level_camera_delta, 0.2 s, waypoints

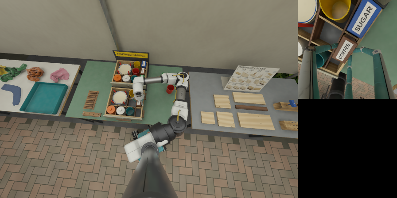R -92 978 346, -3 100 0, 100 3 -9, 41, tips 0 -39 198, 12 17 195, -12 17 195. Base. Camera 1083, 0 93 36, 100 0 0

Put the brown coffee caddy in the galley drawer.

R500506500500500499478t500509498i496496499m504496499 B500500500
